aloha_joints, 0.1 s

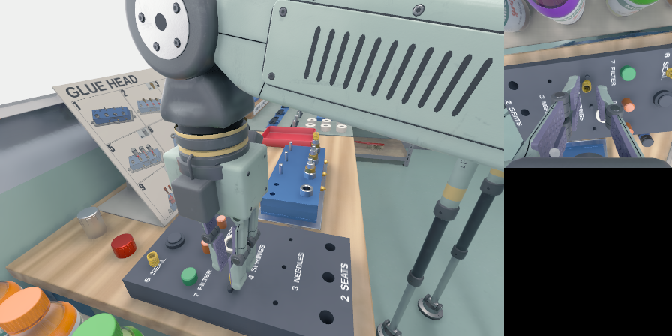R joints -34 103 78 84 -102 -103 -90, 774 -90 43, 0 0 -100, 61 -79 0, 21. Torso joints 586. Base. Camera 828 105 277, -37 -80 -48, -89 45 -6
[-0.597, 1.797, 1.366, 1.470, -1.781, -1.791, -1.579, 0.17, 0.586, 0.000, 0.000, 0.000]

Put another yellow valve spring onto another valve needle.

[-0.604, 1.783, 1.372, 1.488, -1.771, -1.781, -1.585, 0.18, 0.586, 0.000, 0.000, 0.000]
